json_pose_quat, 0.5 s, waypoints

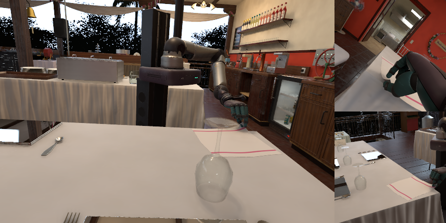R 490 -8 23, 48 -35 -81, 65 -47 59, 2, tips 15 35 124, 16 59 126, 6 44 74, -10 40 66, -21 39 59. Camera 773 -811 285, -65 71 -27, 73 68 6
{"arm": {"position": [0.490, -0.008, 0.023], "rotation": [0.277, 0.847, 0.431, 0.141], "gripper": 0.002, "thumb": [0.015, 0.035, 0.124], "index": [0.016, 0.059, 0.126], "middle": [0.006, 0.044, 0.074], "ring": [-0.010, 0.040, 0.066], "little": [-0.021, 0.039, 0.059]}}

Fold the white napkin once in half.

{"arm": {"position": [0.489, -0.007, 0.021], "gripper": 0.000, "thumb": [0.015, 0.042, 0.124], "index": [0.017, 0.048, 0.125], "ring": [-0.010, 0.040, 0.065], "little": [-0.022, 0.039, 0.060]}}
